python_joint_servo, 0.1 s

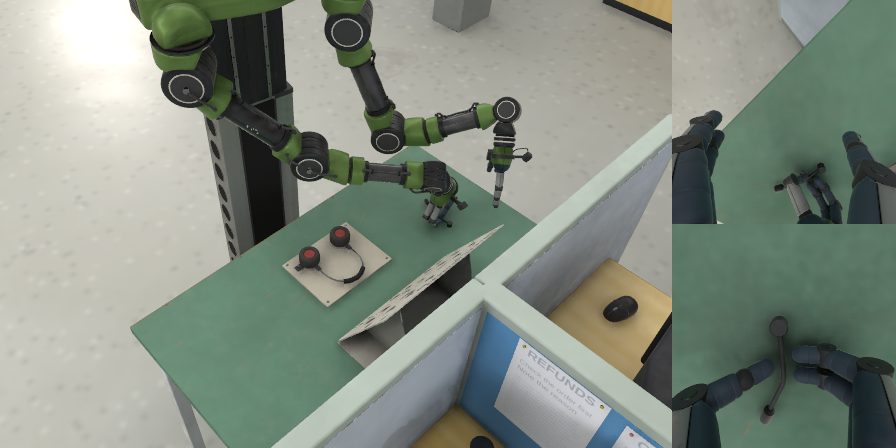R joints -59 40 43 32 -56 124, 374 371 853, 0 0 -100, 24 -97 0, 17, tips 0 -18 129, 12 16 130, -12 16 130. L joints 52 13 101 43 -108 106, 416 535 944, 0 0 -100, 78 -62 0, 126, tips 0 75 145, 12 -74 146, -12 -74 147. Torso joints 677. Base. Camera 1346 -614 2307, -57 36 -74, 53 85 0
right.servo_j([-1.036, 0.701, 0.745, 0.567, -0.985, 2.159])
right.gripper.move(0.017)
right.move_thumb(0.000, -0.018, 0.129)
right.move_index(0.012, 0.016, 0.130)
right.move_middle(-0.012, 0.016, 0.130)
left.servo_j([0.906, 0.232, 1.762, 0.743, -1.891, 1.845])
left.gripper.move(0.126)
left.move_thumb(0.000, 0.075, 0.145)
left.move_index(0.012, -0.074, 0.146)
left.move_middle(-0.012, -0.074, 0.147)
torso.move(0.677)
base.move(0.000, 0.000, 0.000)

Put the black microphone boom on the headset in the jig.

right.servo_j([-1.036, 0.704, 0.729, 0.575, -0.975, 2.145])
right.gripper.move(0.007)
right.move_thumb(0.000, -0.013, 0.129)
right.move_index(0.012, 0.012, 0.130)
right.move_middle(-0.012, 0.012, 0.130)
